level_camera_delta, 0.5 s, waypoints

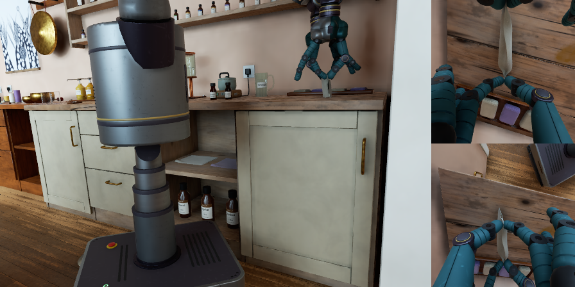R 492 -17 1345, 0 100 6, -95 -2 30, 0, tips 0 -16 230, 37 125 232, 0 10 232, -37 125 232. L 547 -21 1517, 10 99 -13, -95 13 29, 0, tips 0 18 232, 37 -140 226, 0 -10 235, -37 -125 232. Camera 992, -1 20 98, 100 5 0

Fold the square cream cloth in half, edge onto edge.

R438540519500500500500t500524489i500500500m500464480r500500500 L437540519493499482501t500471486i500497498m500542475r500500500
